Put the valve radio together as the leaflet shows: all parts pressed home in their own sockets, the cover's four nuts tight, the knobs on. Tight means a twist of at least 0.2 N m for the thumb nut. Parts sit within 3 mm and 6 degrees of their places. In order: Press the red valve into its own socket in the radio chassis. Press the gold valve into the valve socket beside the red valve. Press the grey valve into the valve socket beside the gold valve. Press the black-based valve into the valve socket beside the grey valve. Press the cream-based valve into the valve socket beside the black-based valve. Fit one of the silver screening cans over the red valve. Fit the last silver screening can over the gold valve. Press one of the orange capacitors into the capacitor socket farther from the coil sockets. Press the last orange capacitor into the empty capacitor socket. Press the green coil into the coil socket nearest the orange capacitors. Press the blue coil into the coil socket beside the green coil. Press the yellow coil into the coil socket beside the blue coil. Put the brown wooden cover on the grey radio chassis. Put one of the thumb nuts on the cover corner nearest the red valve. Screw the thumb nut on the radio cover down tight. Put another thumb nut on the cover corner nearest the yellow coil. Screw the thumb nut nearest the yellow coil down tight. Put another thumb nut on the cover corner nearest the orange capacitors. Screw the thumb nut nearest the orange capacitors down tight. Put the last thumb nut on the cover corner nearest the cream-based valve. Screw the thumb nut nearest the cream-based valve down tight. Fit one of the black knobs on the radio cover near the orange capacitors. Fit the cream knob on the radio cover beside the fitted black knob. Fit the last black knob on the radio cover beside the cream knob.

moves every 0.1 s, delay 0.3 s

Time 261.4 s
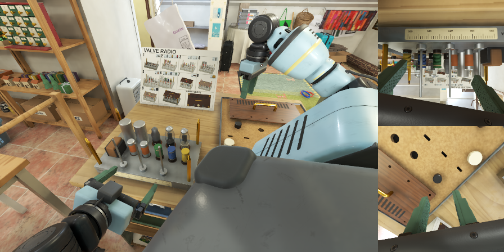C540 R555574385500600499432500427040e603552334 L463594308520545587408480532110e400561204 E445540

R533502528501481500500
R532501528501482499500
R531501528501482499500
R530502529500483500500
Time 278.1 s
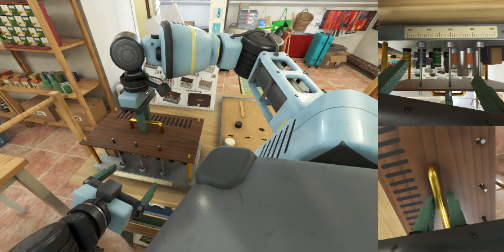C540 R466578343500600500479500402028e542528354 L464591308521545587408480533110e399557204 E445540

hold
R500492500
R500483501
R501477501
R506477501
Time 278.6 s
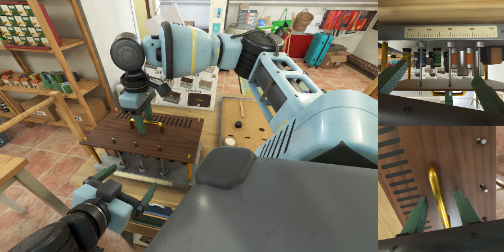C540 R466577343500600500479500402045e542528354 L464591308521545587408480533110e399557204 E445540

R519482502500499500500
R533490503500498500500
R539496504500496500500e536510500
R539499504500495500500
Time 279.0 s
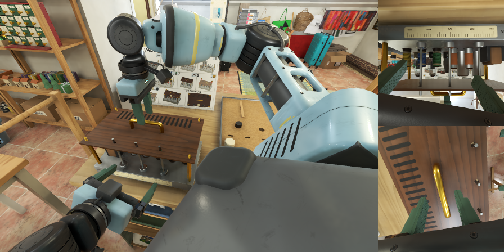C540 R468568343500600500479500402045e543524353 L464591308521545587408480533110e399557204 E445540

R535500503500495500500
R531499502500496500500
R525500502500497499500
R520500502500497499500
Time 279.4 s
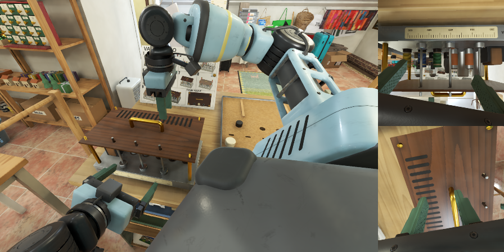C540 R485569350500600500485500401045e558530358 L464593313521545587408480533110e399561210 E445540

R511500501
hold
R500500500
hold
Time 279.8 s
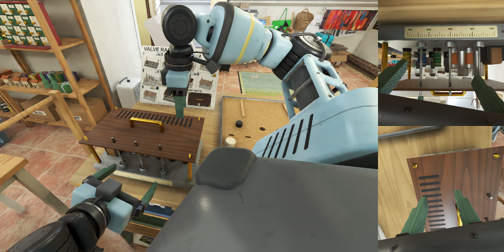C540 R495569351500600500490500401045e568533357 L464593313521545587408480533110e399560210 E445540

hold
R501500501 B500501500
R503500503 B501503500
R504500504 B502505500
R505500504 B502507500
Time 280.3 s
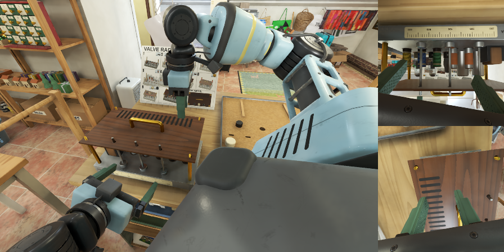C540 R495566346500600500491500400045e569531352 L464591308520545587408480532110e400558205 E445540

R506500505 B502509500
R509500506 B503510500
R510500507 B504511500
R510500509 B504513500
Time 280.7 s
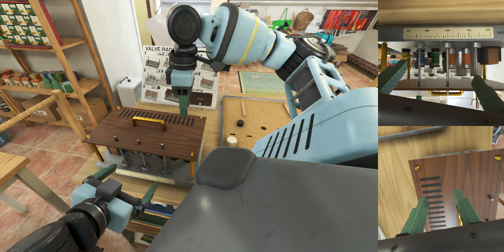C540 R501568349500600500490500401045e575534352 L468593309521545587408480533110e403560206 E445540

R511500510 B504514500
R512500509 B504515500
R513500509 B504515500
R512500510 B504515500
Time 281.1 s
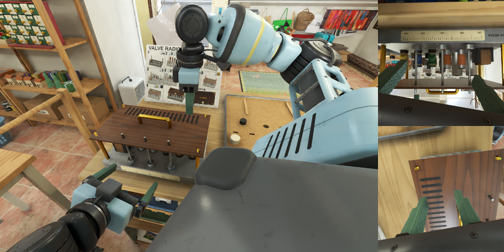C540 R502571356500600500491500400045e576537355 L465595312520545587407480532110e403562208 E445540

R512500510 B505515500
R512500510 B505515500
R512500509500500500500 B504515500
R511500508 B504514500
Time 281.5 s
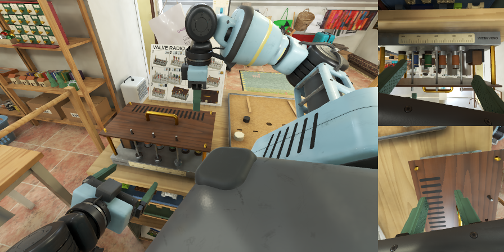C541 R507567356500600500491500400045e580537351 L465592308520545587407480532110e402559204 E445540

R510500507 B504512500
R509500508 B503511500
R508500507 B502510500
R507500505 B502508500
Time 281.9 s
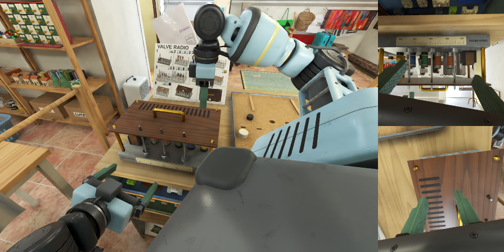C541 R512567359500600500490500400045e583539349 L464592308521545587408480532110e401559205 E445540

R505500503 B502506500
R503500503
B501502500
R501500501
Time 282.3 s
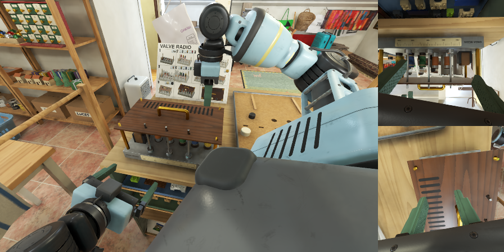C540 R516569363500600500490500400045e586542348 L465593309521545587408480533110e401560206 E445540

hold
hold
hold
R510501503
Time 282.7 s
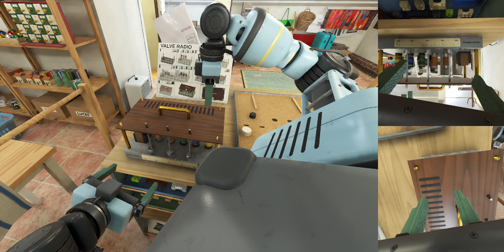C540 R516569363500600500490500400045e586542347 L465593309521545587408480533110e401560206 E445540

R520502506
R528504507
R531505507
R532504506
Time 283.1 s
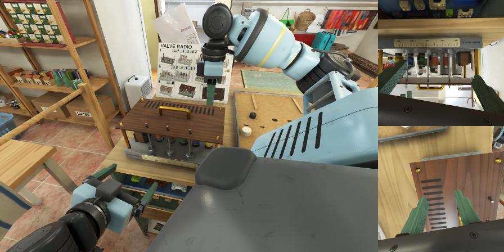C540 R519569364500600500490500400045e587543347 L465593309521545587408480533110e401560206 E445540

R531503506e520508485
R534503507e523503482 Le500500500
R539505508e526502478
R549506509e529504473
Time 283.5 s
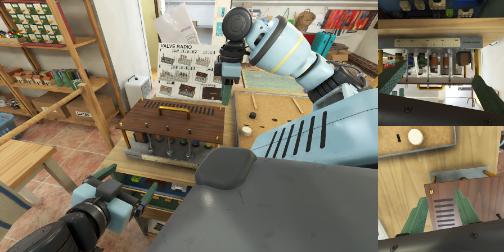C540 R532571367500600500490500400045e595549342 L465593309521545587408480533110e401560206 E445540

R552503509e529503471 Le499498501
R551511507
R552510505
R550506503e520507471
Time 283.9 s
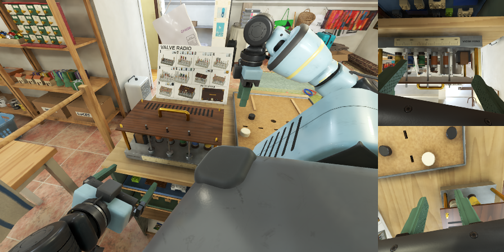C540 R554572369499600500490500400045e610550332 L469592308521545587408479533110e405558204 E445540

R551509499 Le500501500
R550510496e521498466
R550511494 Le498504501
R548509494e516496468
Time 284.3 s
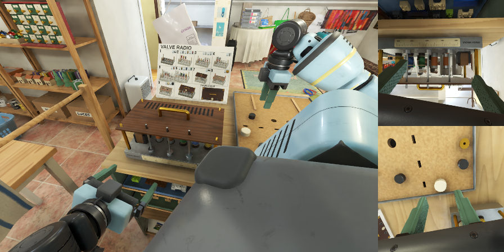C540 R571577373499600500491500400045e615555322 L465593309520545587408479532110e401560206 E445540

R547514493
R543515493
R536523493
R527526495
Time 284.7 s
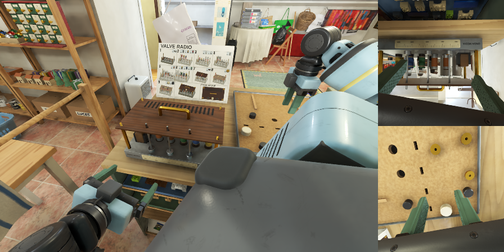C540 R593581371500600500490500400045e623555308 L465593309520545587408480532110e401560206 E445540

R518528497
R510527499
R505524500
R501520500
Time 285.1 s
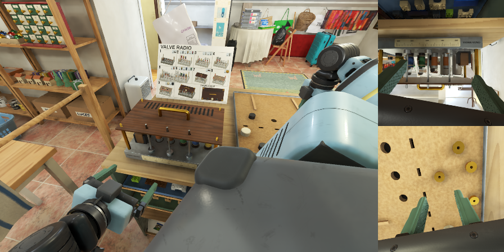C540 R607592368500600500490500400045e626558298 L465594309520545587408480532110e401560206 E445540

R500515499
R500510500
R500505500
hold
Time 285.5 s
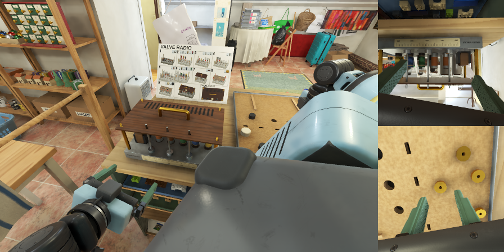C540 R609602368500600500491500400045e627561295 L465594309520545587408480532110e401560206 E445540

hold
R500506501
R500512501
R500516502
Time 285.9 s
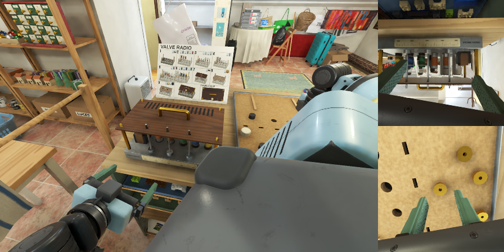C540 R609604368500600500491500400045e627562294 L465594309520545587408480532110e401560206 E445540

R499517502
R499516501
R499515500
R500512500
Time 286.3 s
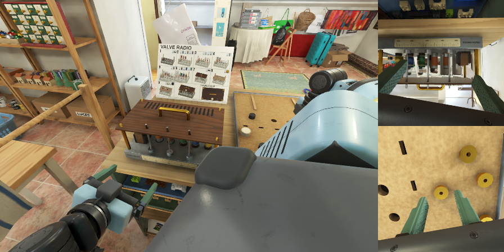C540 R609609369500600500490500400045e627564294 L465594309520545587408480532110e401560206 E445540

R500510499
hold
R500502500
hold
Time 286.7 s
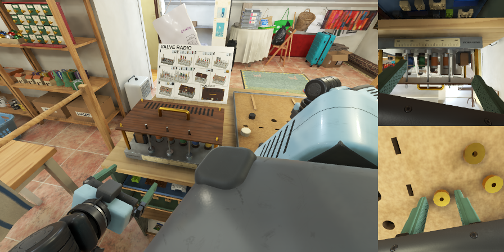C540 R608615369500600500490500400045e626566294 L465594309520545587408480532110e401560206 E445540

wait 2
R500500500500500500493
hold
R500500500500500500493
hold
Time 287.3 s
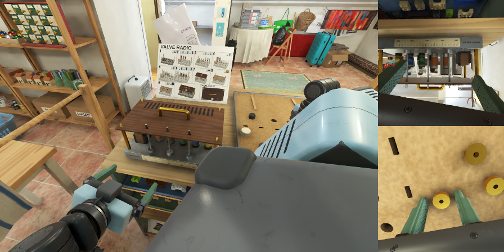C540 R608616369500600500490500400045e626566294 L465594309520545587408480532110e401560206 E445540

R500499500500500500493
hold
R500500500500500500493
hold
